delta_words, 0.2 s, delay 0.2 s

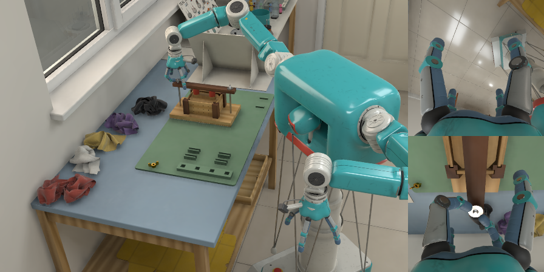R -179 1054 1976, 0 100 0, -91 0 -42, 21, tips 0 -18 111, 80 0 120, 0 17 111, -80 0 120. L 239 1008 976, 0 100 0, -84 0 54, 126, tips 0 73 123, 73 0 123, 0 -73 123, -73 0 123. Base. Camera 1224, -3 57 82, 100 6 0

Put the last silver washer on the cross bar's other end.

R right 1 down 6 away 1 close 15t500503498i499500500m500496497r500500500 L right 0 B500500500
